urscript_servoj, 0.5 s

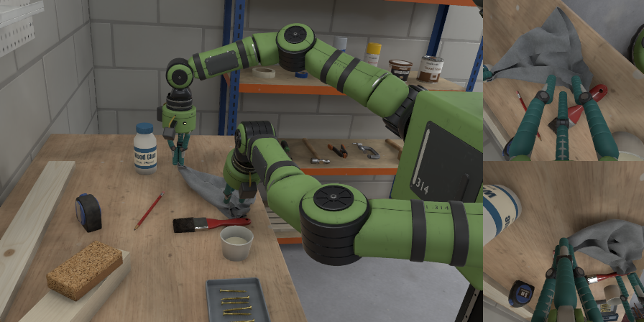R joints -61 133 32 62 126 -70 72, 541 -452 69, 0 0 -100, -96 -30 0, 4. L joints 78 -18 -85 67 -104 62 -32, 414 -300 52, 5 -52 -85, -90 35 -27, 28. Torso joints 713. Camera 558 530 538, -17 -89 -43, -99 15 7
servoj([-1.0629, 2.3255, 0.5562, 1.0853, 2.1962, -1.2242, 1.2501]) # right
rq_move(245) # right
servoj([1.3630, -0.3122, -1.4775, 1.1631, -1.8065, 1.0812, -0.5500]) # left
rq_move(184) # left
set_torso([0.713])

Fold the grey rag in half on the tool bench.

rq_move(239) # right
servoj([1.2874, -0.3051, -1.5179, 1.2920, -2.0413, 0.8759, -0.2962]) # left
rq_move(192) # left
